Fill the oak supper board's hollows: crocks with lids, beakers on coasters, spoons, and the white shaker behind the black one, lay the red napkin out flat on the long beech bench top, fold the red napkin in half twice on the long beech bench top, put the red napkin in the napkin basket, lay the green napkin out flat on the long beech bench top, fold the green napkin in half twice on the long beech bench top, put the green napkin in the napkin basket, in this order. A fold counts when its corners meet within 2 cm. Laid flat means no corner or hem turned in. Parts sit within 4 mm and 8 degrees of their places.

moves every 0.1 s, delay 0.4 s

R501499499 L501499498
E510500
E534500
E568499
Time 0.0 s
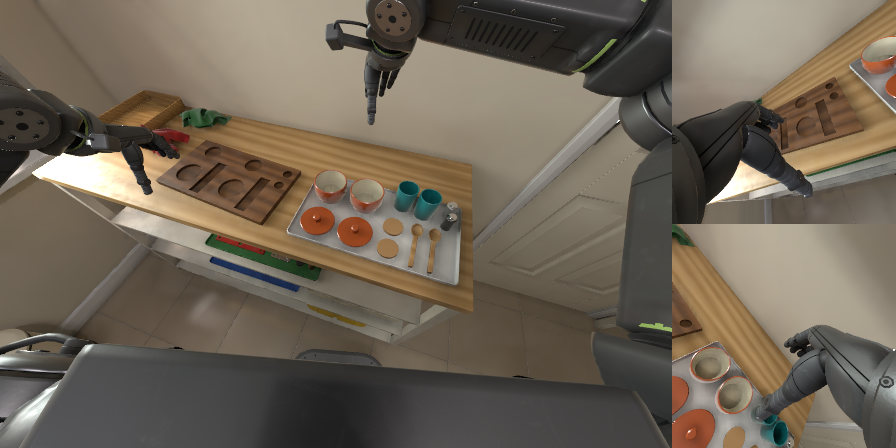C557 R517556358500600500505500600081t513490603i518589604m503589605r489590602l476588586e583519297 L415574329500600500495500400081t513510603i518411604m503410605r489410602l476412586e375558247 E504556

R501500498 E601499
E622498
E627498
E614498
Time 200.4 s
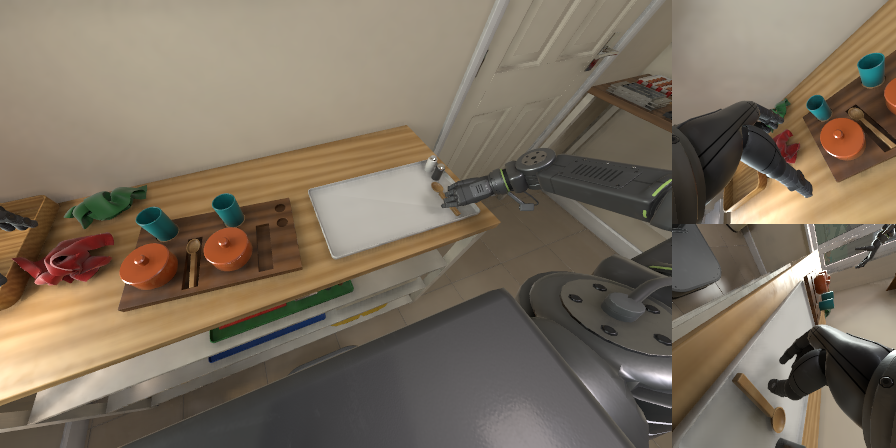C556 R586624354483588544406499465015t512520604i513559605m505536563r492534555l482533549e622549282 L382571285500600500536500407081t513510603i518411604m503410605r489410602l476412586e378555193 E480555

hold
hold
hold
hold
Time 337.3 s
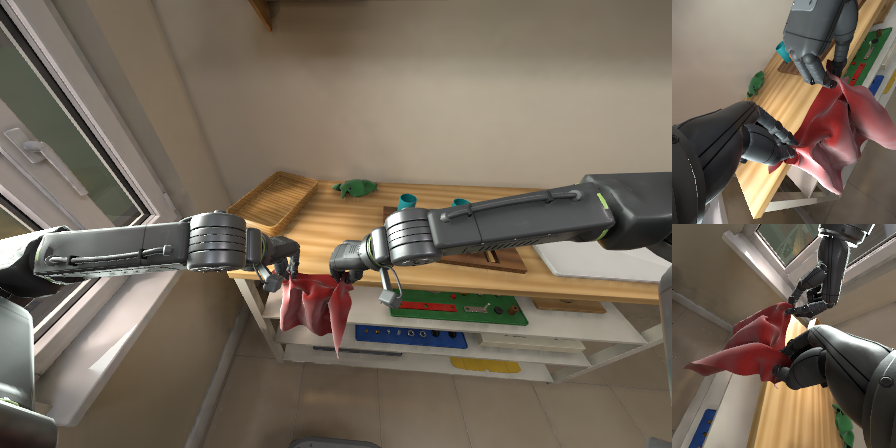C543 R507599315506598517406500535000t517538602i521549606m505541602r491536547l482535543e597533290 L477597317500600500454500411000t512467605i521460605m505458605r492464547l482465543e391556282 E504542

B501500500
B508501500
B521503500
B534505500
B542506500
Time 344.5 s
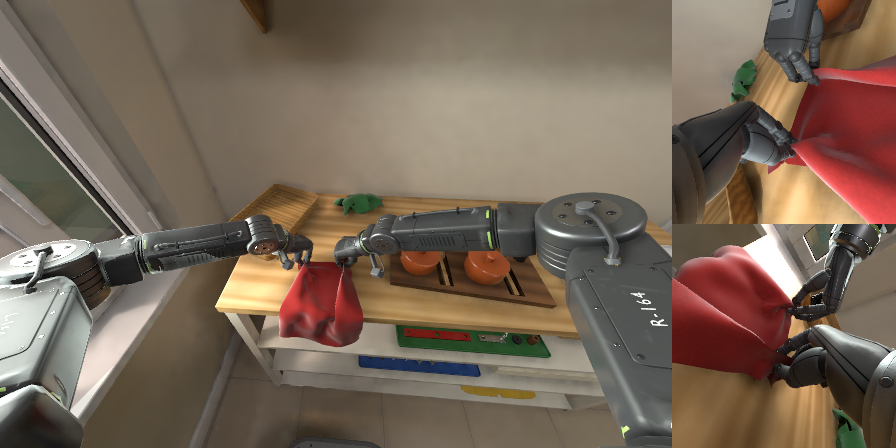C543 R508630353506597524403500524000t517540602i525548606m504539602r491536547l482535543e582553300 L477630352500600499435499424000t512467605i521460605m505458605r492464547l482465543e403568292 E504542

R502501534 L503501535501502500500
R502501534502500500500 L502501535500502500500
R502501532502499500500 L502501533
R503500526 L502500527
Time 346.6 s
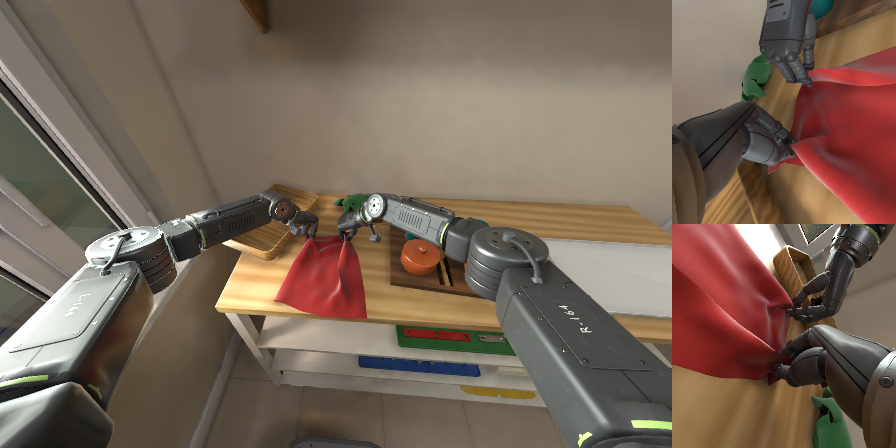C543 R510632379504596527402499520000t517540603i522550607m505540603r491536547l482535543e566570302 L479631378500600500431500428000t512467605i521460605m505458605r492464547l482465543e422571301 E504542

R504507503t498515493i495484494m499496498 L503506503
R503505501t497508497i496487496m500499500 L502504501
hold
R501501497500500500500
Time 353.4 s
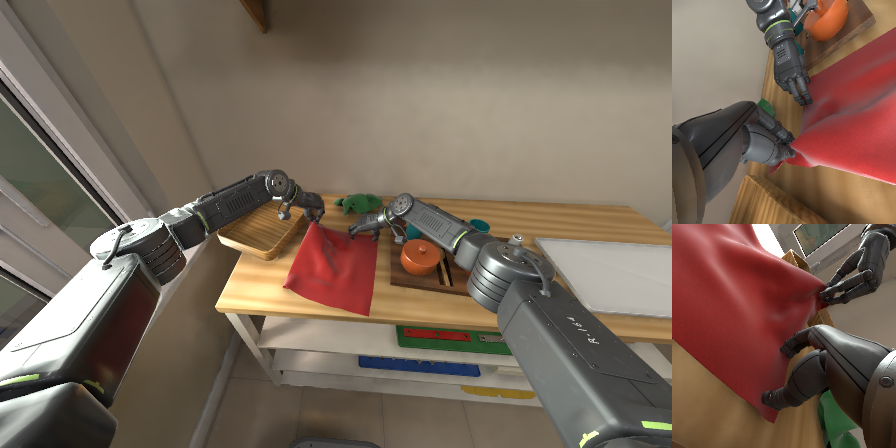C543 R523635381495596527401492513059t513504604i520576605m505575605r492534555l482533550e570575300 L483616382501598517407507463000t512467605i521460605m505458605r492464547l482465543e424568303 E504542

R502500498t500497500 L500506499
R504500498 L499511500500499499500
R505500498 L498516500500498499500
R506500498 L499519501499497499500
R506500498 L501520501499497499500
R506500498t500496499 L504519500500497499500
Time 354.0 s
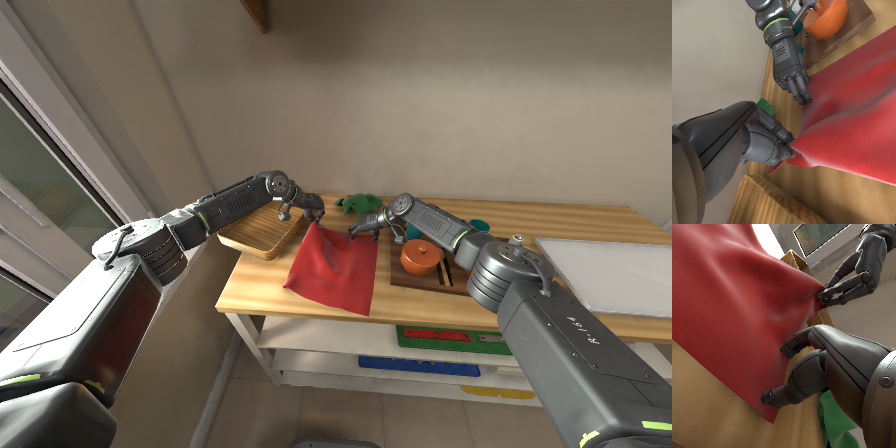C543 R523635381496596527401492513059t513504605i520575605m505575605r492534555l482533550e570575300 L483618382501598517408508463000t512467605i521460605m505458605r492464547l482465543e425569303 E504542

R506500498 L508519499
R506500498 L512517499
R506499498t501498500 L515515499
R506499498 L517514498
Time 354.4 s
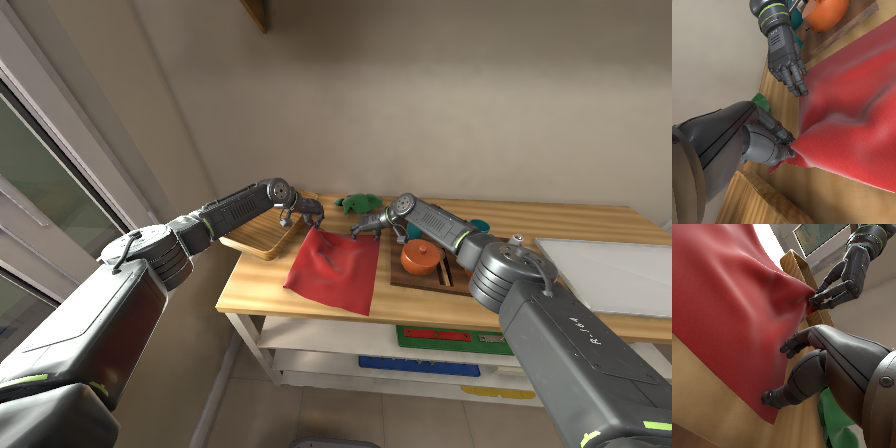C543 R525635381496596527401492513060t512503605i520575605m505575605r492534555l482533550e571575300 L483624383502599516409509460000t512467605i521460605m505458605r492464547l482465543e426572303 E504542

R506499498t501500500 L517513498
R506500498 L517512498500500500500
R506500498 L515511499
Rt501500501 L512509499
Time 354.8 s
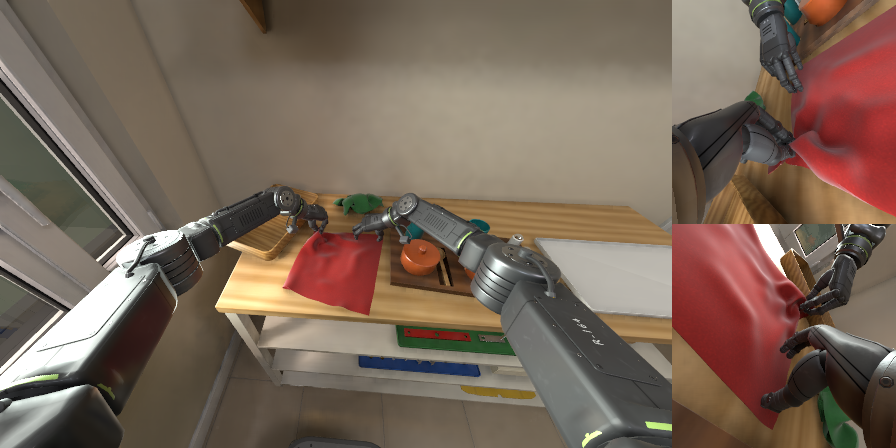C543 R527635381496596527401492513062t513501604i520575605m505575605r492534555l482533550e572575299 L487630383502599517409509459000t512467605i521460605m505457605r492464547l482465543e430575303 E504542

R503500498 L508507499
R502500498
Rt500499500 L503501498
hold
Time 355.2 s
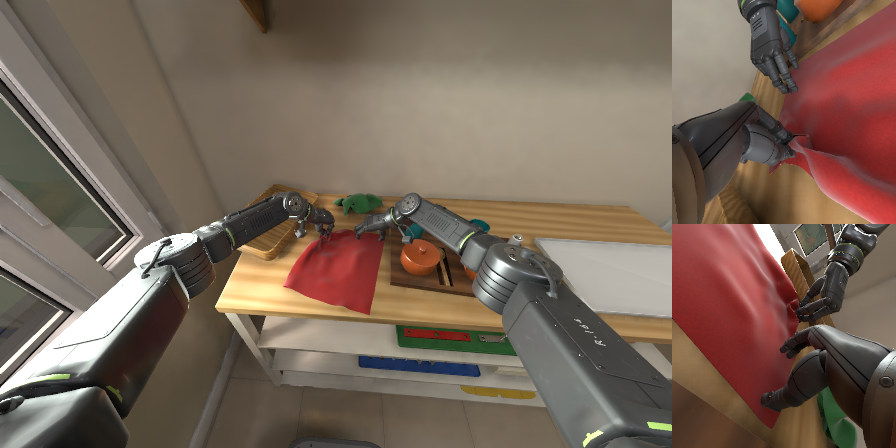C543 R528635381496596527401492513060t513503604i520575605m505575605r492534555l482533550e572575299 L492634383502599516409509459000t512467605i521460605m505458605r492464547l482465543e435577304 E504542

hold
hold
hold
Rt501499499
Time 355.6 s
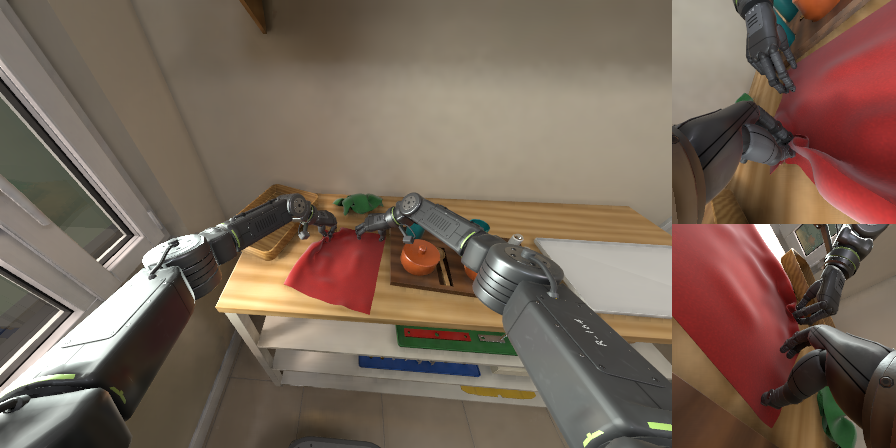C543 R529635381496596527401492513059t513503605i520575605m505575605r492534555l482533550e573575300 L493635383502599517409509459000t512467605i521460605m505457605r492464547l482465543e436578304 E504542

Lt505470485i494513493m498514492
L500500499t503481492i497506497m499507495r500500502l500500502
Lt501496498i499496500m500497499r500501503l500501503
Lt501504500i500490501m500493500r500502507l501502506
Rt501498500 Lt501506500i500490501m500494500r500501504l500501503
Lt501507500i499492500m500495500
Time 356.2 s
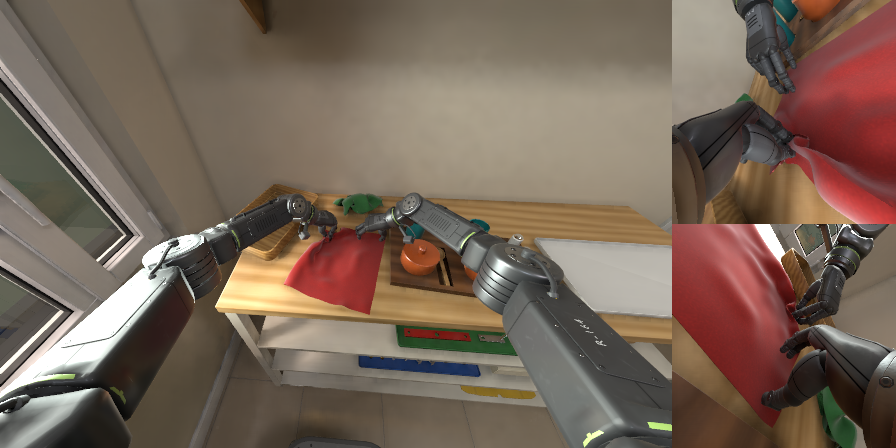C543 R529635381496596527401492513059t513503604i520575605m505575605r492534555l482533550e573575299 L493635383502599517409509459000t512467605i521460605m506457606r492464547l482465543e436578304 E504542

Lt500503500i499498500m500498500r500500502l500500502
Lr500500503
Rt501499501 Lt500504500i500497500m500496500
L498500499i500496500
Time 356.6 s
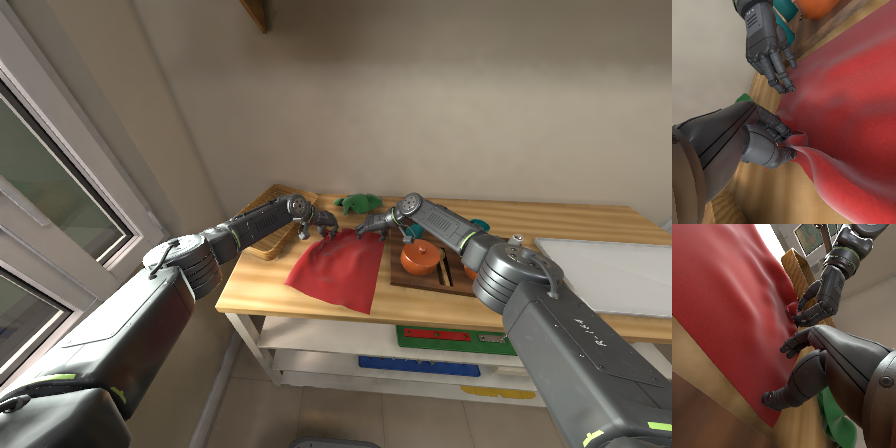C543 R529635381496596527401492513060t513503604i520575605m505575605r492534555l482533550e573575299 L493635383502599517409509459009t513471604i520449606m505450605r492466553l482467548e436578304 E504542

L496501500
L493501501t500506500i500494500m500494500
L491501501t500505500i500496500m500496500
L488501501t500511501i500493500m500493500
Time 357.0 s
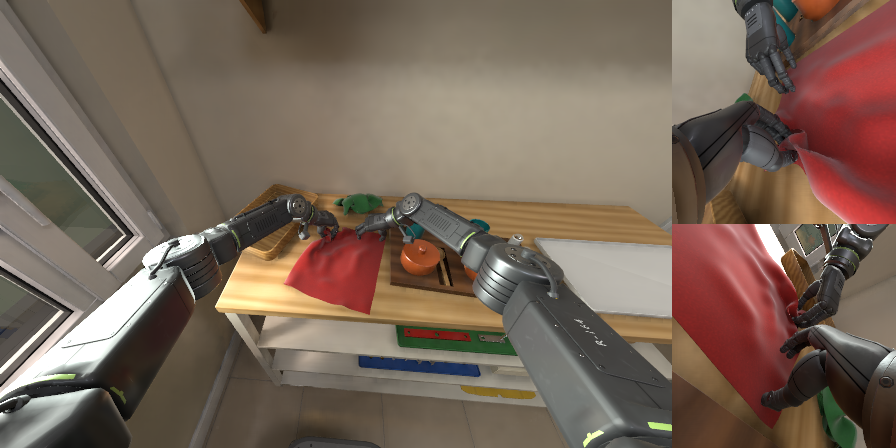C543 R529635381496596527401492513060t513503605i520575605m505575605r492534555l482533550e573575299 L493635383502599517409509459016t513475604i520447606m505446605r492466556l482467550e436578304 E504542

L485501501t500511501m500495500
L483501501t500511501
L482502502t500509500
Rt501498499 L483502502
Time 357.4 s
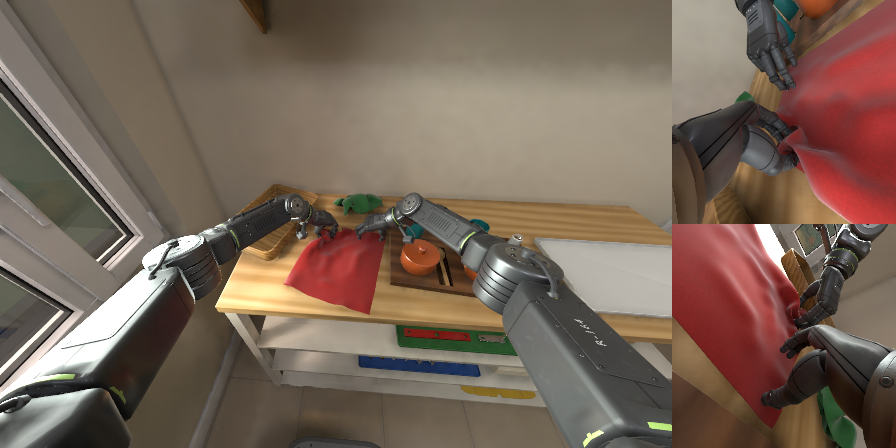C543 R529635381496596527401492513059t513503605i520575605m505575605r492534555l482533550e572575300 L491635384502599517409509459026t513479604i520441606m505441605r492466556l482467550e436578304 E504542

L483502501t500506500
L485501500
L487501499
L490501499t501503501
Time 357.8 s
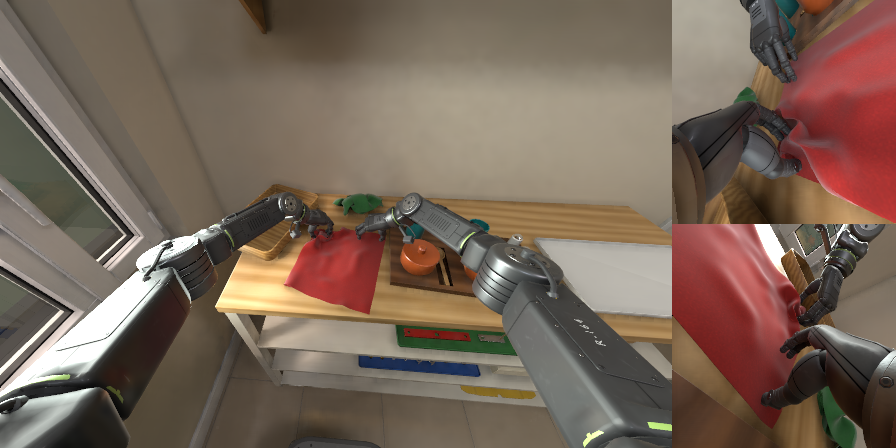C543 R529635381496596527401492513060t512503605i520575605m505575605r492534555l482533550e572575300 L486635385502599517409509459036t512486604i520437606m505437605r492466556l482467550e434578304 E504542

hold
L496502499t501501501
hold
Rt501500501
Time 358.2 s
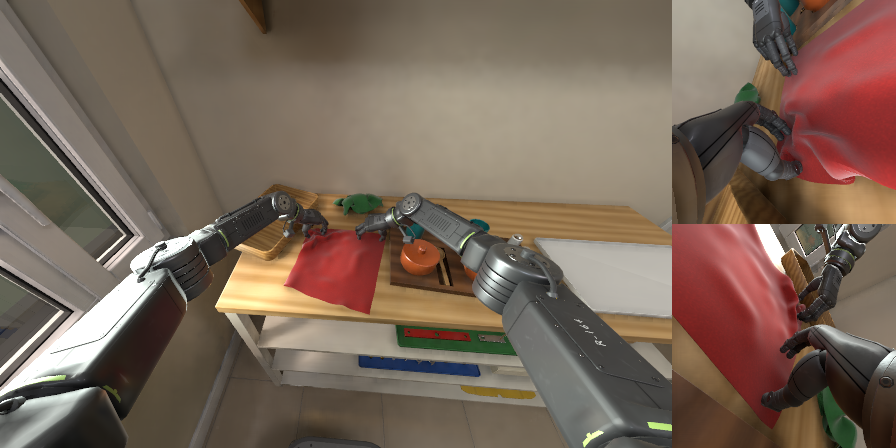C543 R529635381496596527401492513060t512503604i520575605m505575605r492534555l482533550e572575300 L482635385502599517409509459038t512487604i520437606m505437605r492466556l482467550e432578303 E504542

Lt500502500
hold
Lt499502500
R499497498500501500500
R498491497499502500500 Lt499502500
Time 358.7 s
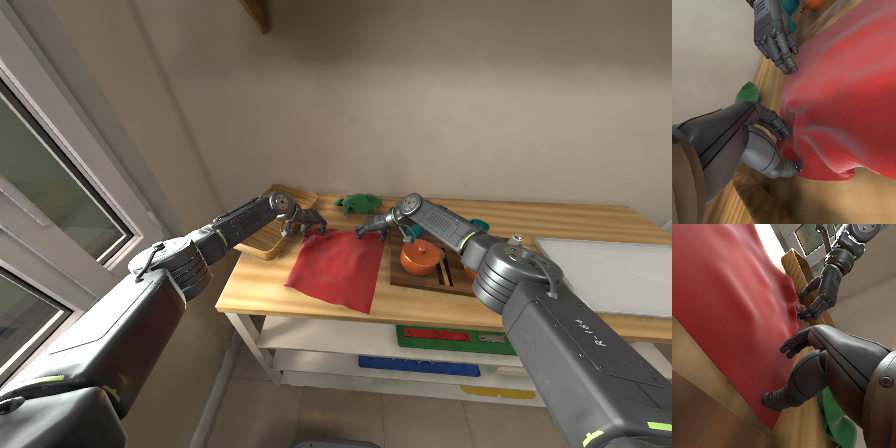C543 R529635381496596527401492513060t512503605i520575605m505575605r492534555l482533550e572575300 L481635386502599517409509459036t513485605i520437606m505437605r492466556l482467550e432578303 E504542

R495483495497505500500 Lt499501500
R490477489496509500500
R484475481494514500500t500501500
R479481471494517501500
R476487463493519502500e528472495
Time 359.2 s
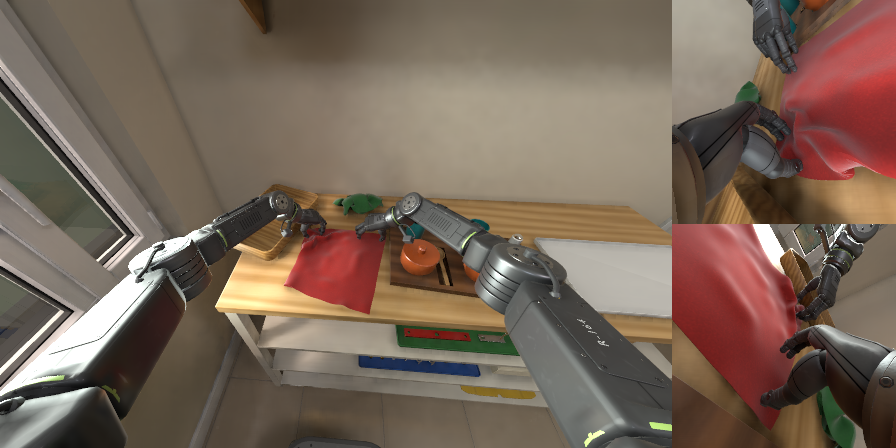C543 R528633381496597526401492515060t513502605i520575605m505575605r492534555l482533550e574574299 L481635385502599516409509459036t513486604i520437606m505437605r492466556l482467550e431578303 E504542

R472493458493519503500e521468497 Lt498500500
R471496456493520504500
R470498456493520504500
R471498456492520504500
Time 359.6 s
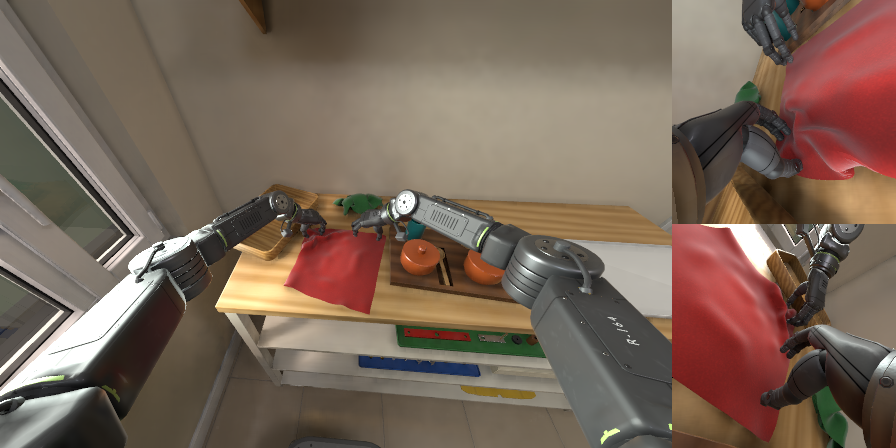C543 R523626374501598521405494532060t513503605i520575605m505575605r492534555l482533550e584567298 L481635385502599516409509459036t513485604i520437606m505437605r492466556l482467550e431578303 E504542

R470498455492520503500
R470498455492520503500
R470498455493520503500
R470497456493520503500
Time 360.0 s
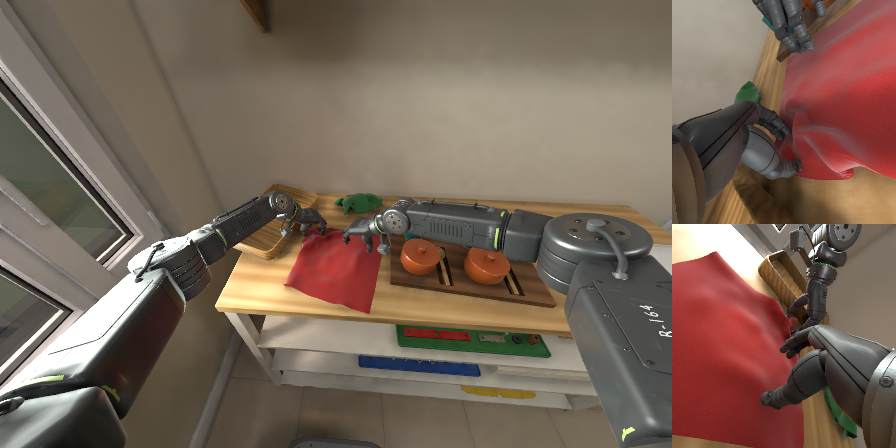C543 R515625360501599514414494552060t513503605i520575605m505575605r492534555l482533550e587555298 L481634385502599516409509459035t512485604i520437606m505437605r492466556l482467550e431578303 E504542

R471499458494520503500
R472504461494518502500
R474515466e483518506 Lt500500501
R477523472498507501500e483520505
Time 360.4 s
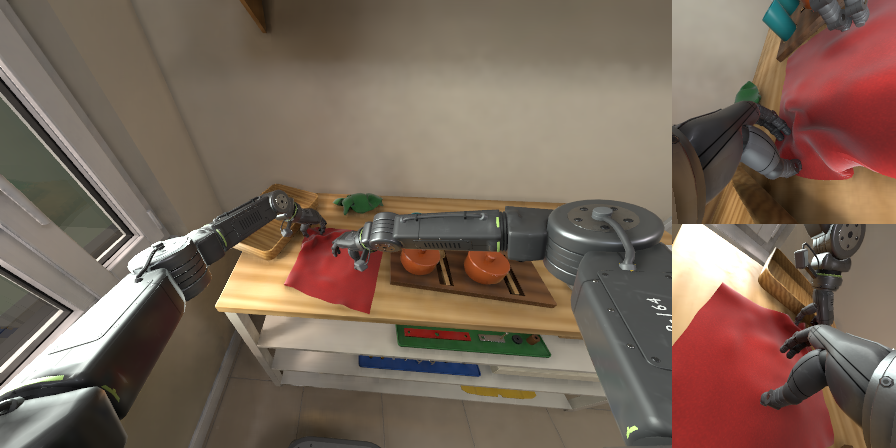C543 R506625346501600505427497569060t513503605i520575605m505575605r492534555l482533550e586554299 L481634386502599516409509459035t512485604i520437606m505437605r492466556l482467550e431578303 E504542

R484526482
R492522491
R497515496
hold
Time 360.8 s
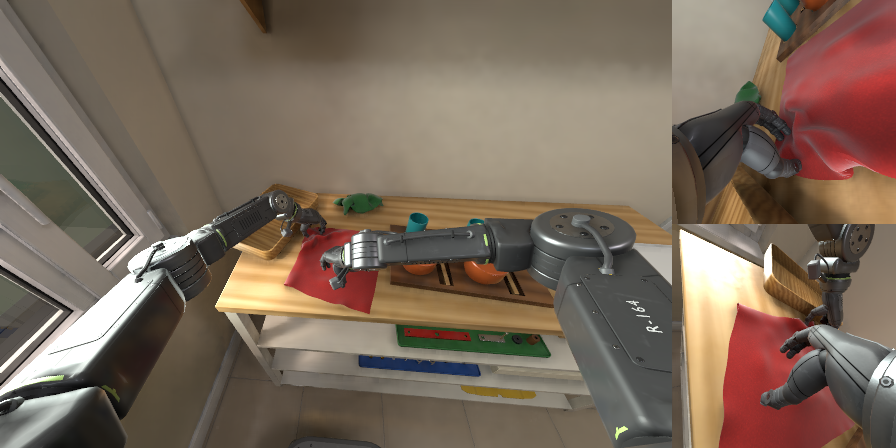C543 R498628335500600500439500579060t513503605i520575605m505575605r492534555l482533550e582559300 L481634386502599517409509459035t512485605i520437606m505437605r492466556l482467550e431578303 E504542

Lt500500499
hold
hold
hold
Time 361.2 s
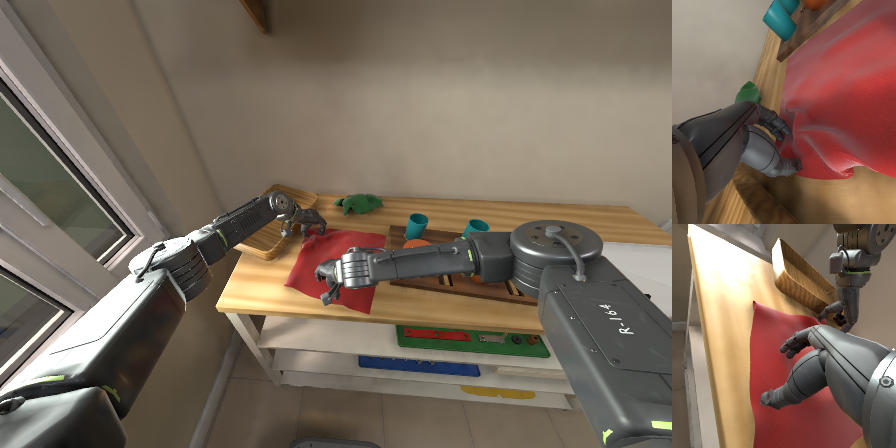C543 R495634332499600500440499580060t513503605i520575605m505575605r492534555l482533550e580564300 L481635386502599516409509459035t512484605i520437606m505437605r492466556l482467550e432578303 E504542

hold
hold
R501500500
Lt500500501
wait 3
Lt500501500
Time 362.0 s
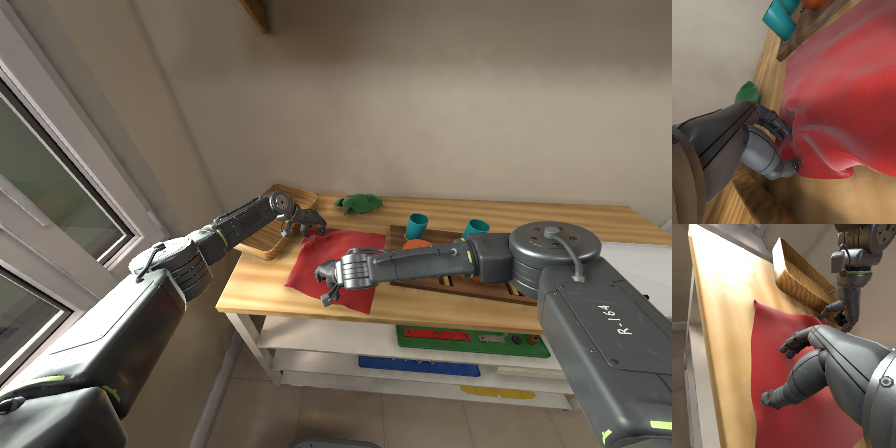C543 R496635332499600500440499580060t513503605i520575605m505575605r492534555l482533550e580564300 L481635386502599517409509459035t513484604i520437606m505437605r492466556l482467550e432578303 E504542

R500500500
R500501500
R500502500
hold
R500503499
hold
R501503498500499500500
R503503497500498500500t499500500
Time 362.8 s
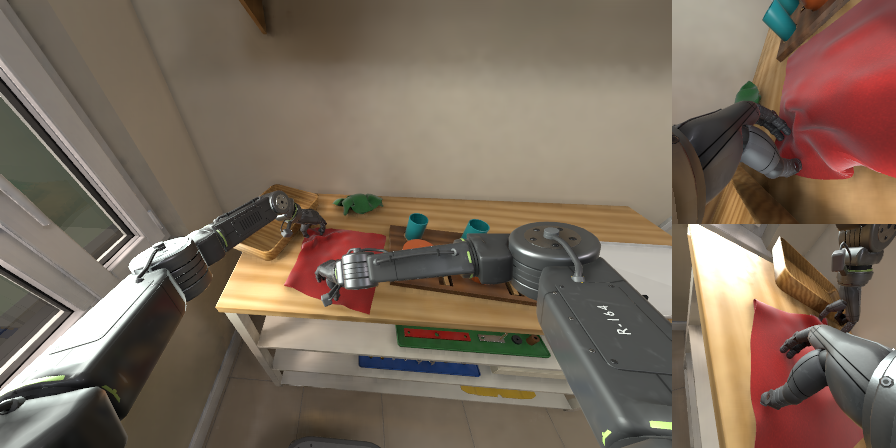C543 R496635333499600500440499580060t513503605i520575605m505575605r492534555l482533550e580564300 L481635386502599517409509459035t513485605i520437606m505437605r492466556l482467550e432578303 E504542

R506503496500497500500
R509502494500496500500t499499499
R512502493500494500500
R513502491500493500500
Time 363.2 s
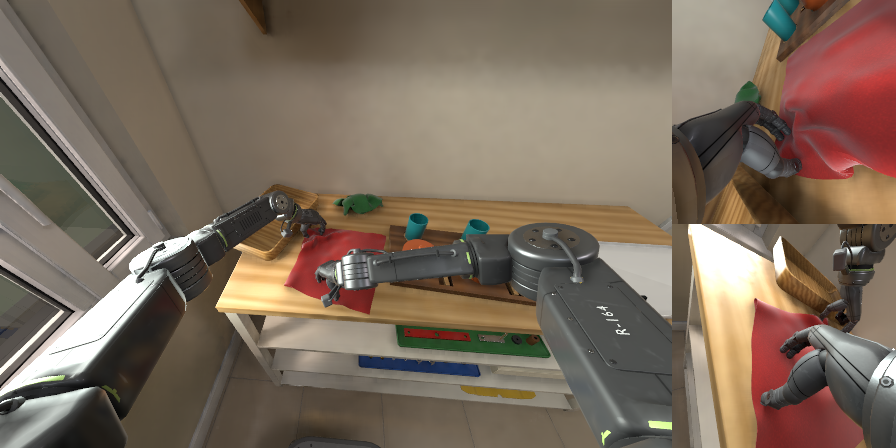C543 R496635333499600500439499579059t513504605i520575605m505576605r492534555l482533550e580565300 L481635386502599517409509459035t513484604i520437606m505437605r492466556l482467550e432578303 E504542

R514501491500493500500
R514501490500493500500
R514502490499493500500t500499500
R514502491499493500500m499498500
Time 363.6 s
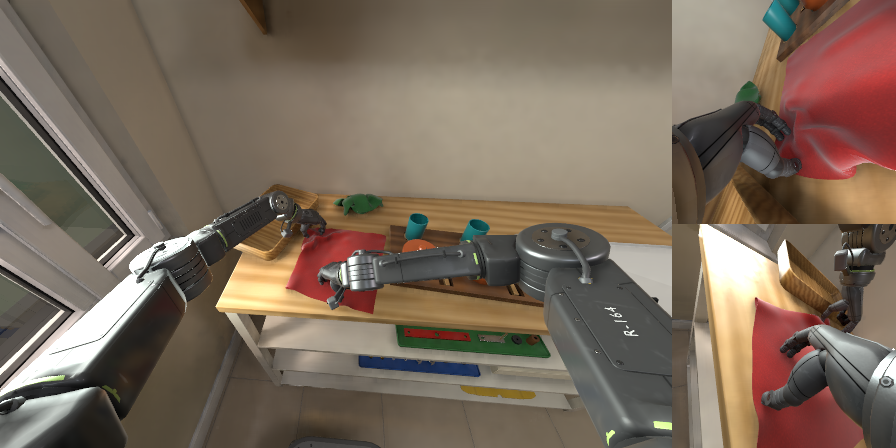C543 R499636331499600501435499576060t513503604i520575605m506577605r492534555l482533550e583564299 L481635386502599517409509459035t513484604i520437606m505437605r492466556l482467550e432578303 E504542

R513502491499493500500
R513502491500493499500m500497501
R511502492500494499500t500499501
R509502493
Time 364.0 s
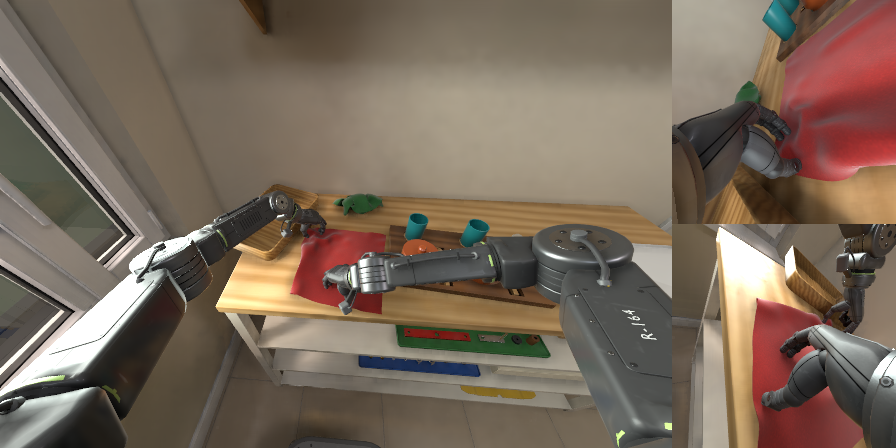C543 R503636328499600500429499571060t512503604i520575605m505577605r492534555l482533550e588562298 L481635386502599517409509459035t512484604i520437606m505437605r492466556l482467550e432578303 E504542

R506502495499497500500m500496500
R504502497
Rt500501500i500499500m500498500
Rt500506500i500496500m500497500r500500499l500500499 Lt500502500
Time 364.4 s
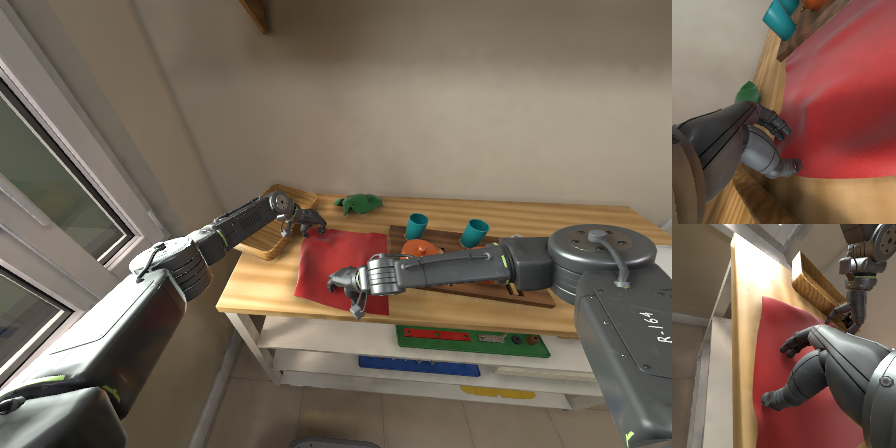C543 R506635326500600501425499566061t513503605i520575605m505577606r492534555l482533550e591561296 L480635386502599517409509459035t512484604i520437606m505437605r492466556l482467550e432578303 E504542

Rt500511500i500494500m500495500r500500497l500500498
Rt500509500l501500498
Rt500506500r500500498l501500498
Ri500498500m500497500r500500498l501500498
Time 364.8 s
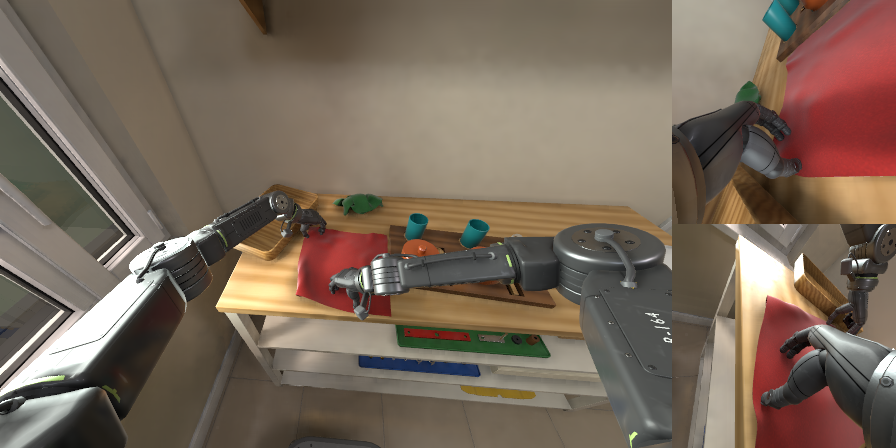C543 R507635326500600500424500565058t513504605i520574605m505575605r492534555l482533550e592560296 L481635386502599517409509459035t512484604i520437606m505437605r492466556l482467550e432578303 E504542

Rr500500498l500500498
R500501499500501500500t500502500r500501499l500501499 L500501498
R502495499500503500500t500501500 L500495498500498500500t501501501
R504488497500505500500r500500501l500500501 L501489496499496501500i500501500
R508483495503509501500t500499500i500501500m500499500r500500502 L501481491499492501500t500499500m500501500
R512482492505512501500t500497500i500503500m500501500l500499502 L502476484499489501500t500496500i500503500m500503500
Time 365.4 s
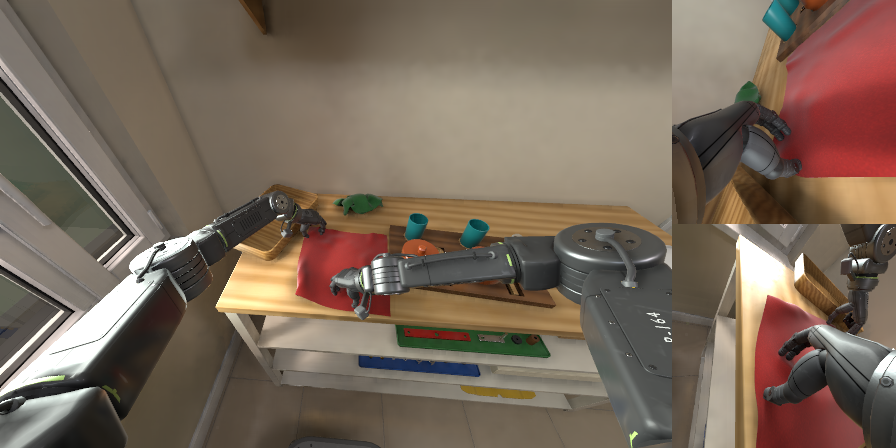C543 R507635326500600500424500565048t513509605i520569605m505572605r492534551l483533546e592560296 L481635386502599517409509459035t512485604i520437606m505437605r492466556l482467550e432579303 E504542

R515487489509514502500t500495500i500505500m500504500r500500503l500499503 L502480474498486500500t500494499i500503499m500502499
R515493488511516503500t500497500i500503500m500503500r500500502l500499502 L502488467498484499500t501488498i500506499m500505499r500500498l500500499
R516498489513516504500i500502500r500500502 L502495462497483497500t500497500i500503500m500503500r500501500l500500501
R516501489514517505500i500499500m500499500l500500501 L501499459497482497500t500494499i500503500m500503500r500500499l500500499
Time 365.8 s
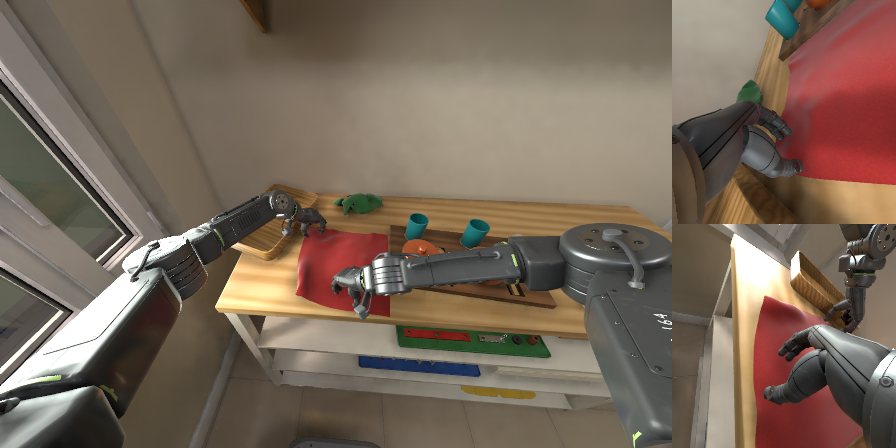C543 R509632325500600501428499569047t513510605i520569605m505570605r492534552l482533547e595560293 L481632384500599516411507454035t513485605i520438606m505437605r492466556l482467550e426576302 E504542

R517502488514517505500t500503500i500498500m500497500l500501500 L501500458497482497500t499502501i500500501m500500501r500500501l500500501
R517502488514517505500t500500499m500498500r500499501l500501501e511525485 L501499458497482497500t499498500i500504500m500504500
R517502488514517504500t500503500i500498500m500498500r500499500 L501499458497482497500e479502487
R517502488514516504500t500509499i500494500m500495499r500500498l500500498 L501499458497482497500t500496499m500502499e482504488
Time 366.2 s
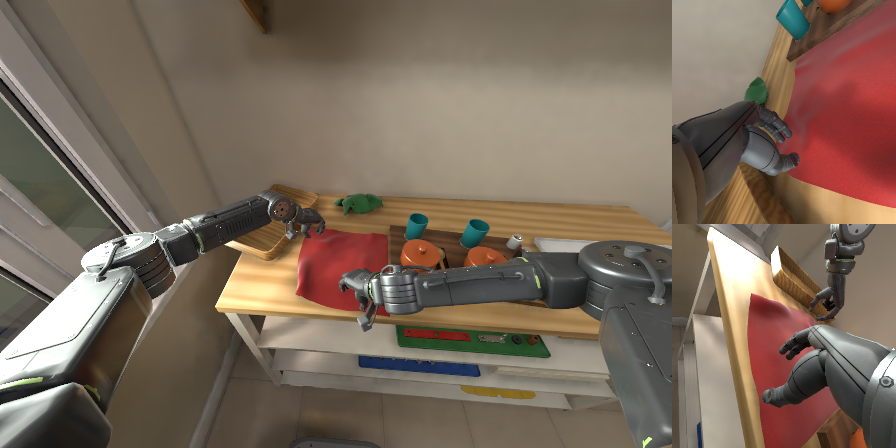C543 R513630322497599512441488580054t513506605i520573605m505573605r492534555l482532549e601567289 L481628375498599514421507440022t513477604i520443605m505442605r492466555l482467550e415572298 E504542

R517502488514516504500t500502500i500499500m500499500r499500500l501500500 L501499458497481497500t501487496i499506498m500505498r500500498l500500498e485505488
R515502487514516505500i500499500r500500501e504532482 L501499458497481498500t500497500i500504500m500504500r499500500l500500499
R513502487514516505500i500502500m500501500r500500501l500500501e505556461 L501499459498482498500m500503501
R513502488513515504500t500499500i500499500m500499500e504573440 L501500460498483498500t500503502i501502501m500502501r500500501l500500501
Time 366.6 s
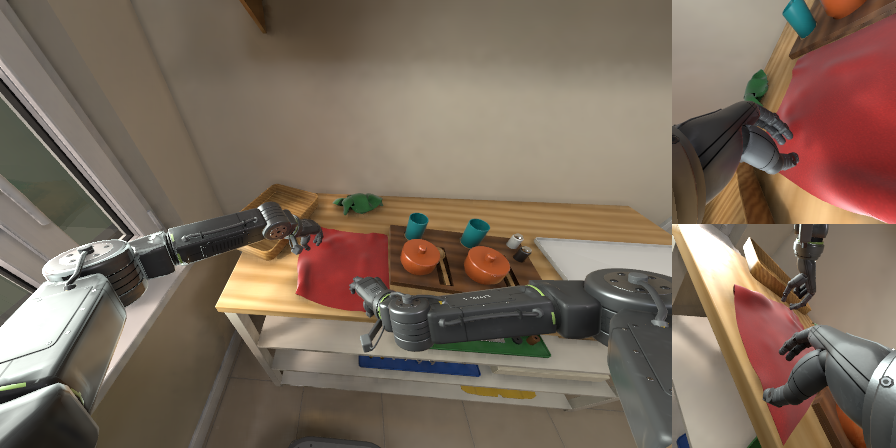C543 R519630320496596528457473586049t513508605i520570605m505570605r492534555l482533550e604574284 L482627362499599511434507425017t512475604i520447605m505446605r492466556l482467550e408572294 E504542

R515504489513516503500i500499500e500577428 L500500461497483498500t500499501i500504500m500504501
R518506490513517503500t500501500e494567427 L500500462497483498500i500505500m500504500
R518512491512516502500e491552437 L499505463497486499500t500496500i500505500m500505500
R516518492510513502500e491537448 L500513465498490499500t500496500i500504500m500505500
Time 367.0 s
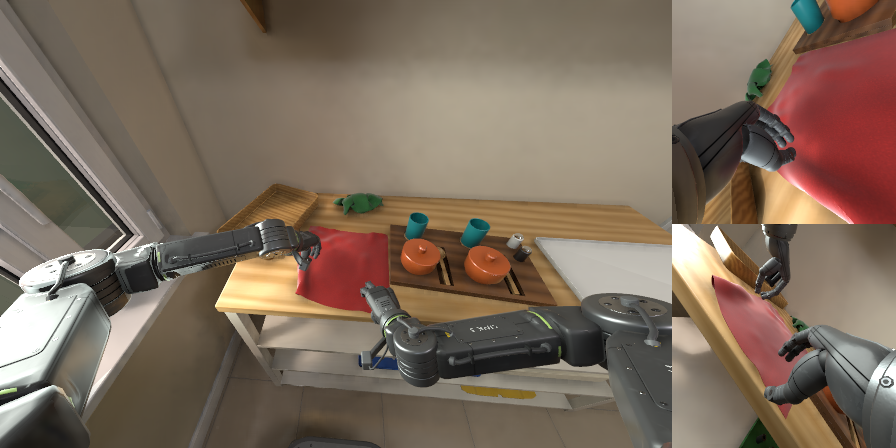C543 R523630316496591542474459587046t512510604i520569605m505569605r492534555l482533550e606588274 L482627349499600508450507414008t513471604i520451605m505449605r491466555l482467549e404575290 E504542

R512523494508509501500e492526459 L500519472t500496500i500503500m500505500
R507525496e492520468 L501521482t500496500
R503520497e494513478 L501516491500499500500t500496499i499503499m500502499
Re496508487 Lt501487495i498507497m499506497r500500498l501500498
